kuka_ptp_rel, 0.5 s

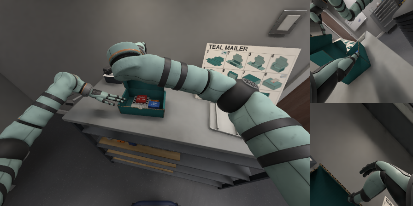R joints 104 23 -59 90 55 -123 119, 632 53 1090, 64 -8 -77, 76 -10 64, 60, tips 13 3 105, 18 75 106, 3 76 105. L joints 58 53 -22 75 137 -101 -34, 581 235 868, 2 -23 -97, -7 97 -23, 25, tips 47 -87 62, 22 -120 81, 4 -129 86. Torso joints 157. Base. Head 0 31. Camera 208 0 1270, 70 0 -71, 0 -100 0

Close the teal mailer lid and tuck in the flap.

R: PTP_REL {A1 6.33, A2 -2.69, A3 7.07, A4 -18.02, A5 14.82, A6 4.32, A7 -12.51}
R: GRIP(60.5)
L: PTP_REL {A1 0.04, A2 0.12, A3 0.03, A4 0.17, A5 0.08, A6 -0.01, A7 0.13}
L: GRIP(9.7)
